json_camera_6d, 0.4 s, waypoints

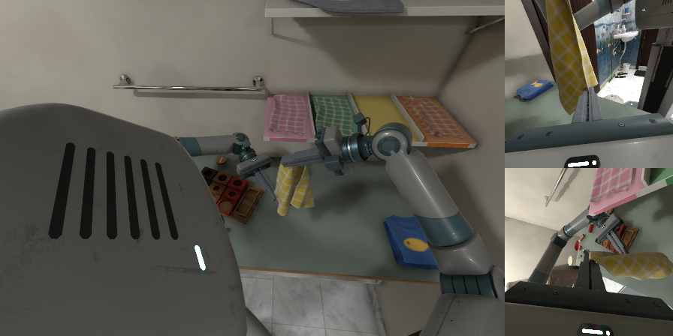R 97 -19 652, -75 14 65, 58 60 55, 2. L 80 99 819, 51 76 -40, -85 39 -36, 2. Base. Camera 834, -3 -71 -71
{"right": {"position": [0.097, -0.019, 0.652], "rotation": [0.314, -0.785, 0.534, 0.582, 0.603, 0.545], "gripper": 0.002}, "left": {"position": [0.080, 0.099, 0.819], "rotation": [0.117, -0.522, -0.845, -0.850, 0.388, -0.357], "gripper": 0.002}, "base": [0.000, 0.000, 0.000]}

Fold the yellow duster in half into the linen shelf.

{"right": {"position": [0.097, -0.019, 0.652], "rotation": [0.314, -0.786, 0.533, 0.582, 0.603, 0.545], "gripper": 0.003}, "left": {"position": [0.079, 0.099, 0.819], "rotation": [0.117, -0.520, -0.846, -0.850, 0.389, -0.356], "gripper": 0.000}, "base": [0.000, 0.000, 0.001]}
